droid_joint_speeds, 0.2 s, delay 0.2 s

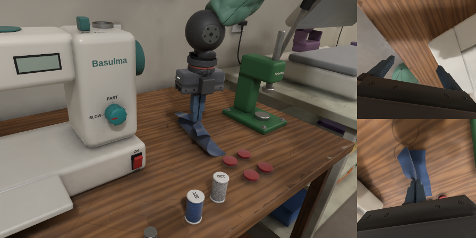R joints 5 128 -37 131 106 -44 80, 434 -598 65, 0 0 -100, -87 -50 0, 3. L joints 86 25 -80 100 87 -98 74, 750 -29 129, 0 0 -100, 0 -100 0, 110. Torso joints 537. Camera 420 -18 348, 9 -89 -45, -99 -13 6

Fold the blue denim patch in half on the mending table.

[-0.02, -0.05, -0.15, 0.01, -0.13, 0.14, 0.08, 0.97, 0.00, 0.00, 0.00, 0.00, 0.00, 0.00, 0.00, 0.00, 0.000]
